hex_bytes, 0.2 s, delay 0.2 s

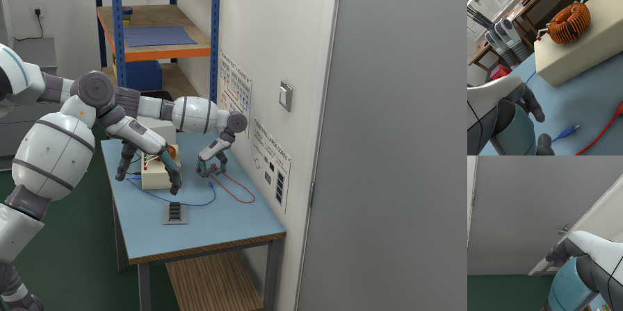R -180 671 1088, 0 100 0, 97 0 -24, 119, tips 21 -14 152, 30 130 154, 6 130 154. L -40 1114 1847, 12 99 -10, 92 -7 38, 11, tips 24 -36 133, 26 -81 135, 9 -54 92. Base. Camera 1974, 2 48 88, 100 -4 0

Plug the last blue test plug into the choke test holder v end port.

80080080080080080000080080080080080080080080080082F7E68FE7DBA02846E86800800800800800800800800800800800800
